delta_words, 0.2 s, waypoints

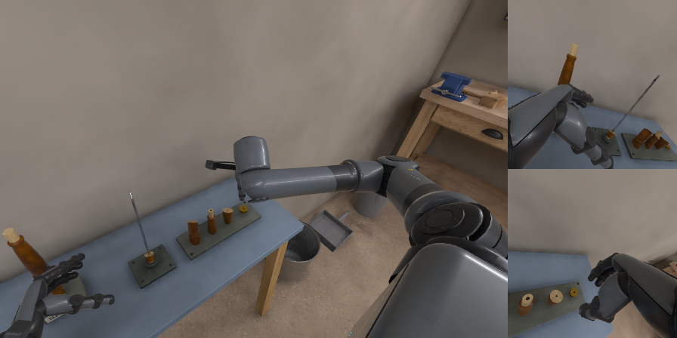R 14 510 540, 0 100 -1, 8 1 100, 45, tips 17 16 124, 26 78 125, 6 78 124, -13 40 67. L -279 515 253, 53 51 68, 79 0 -61, 96, tips 17 13 122, 29 -106 123, 6 -107 125, -18 -107 121. Base. Camera 676, 5 63 78, 100 -9 0

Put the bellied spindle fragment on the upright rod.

R left 26 down 26 near 2 cw 8 open 1t500500500i500501500m500500499r500501500 L right 1 up 1 away 2 B500500500
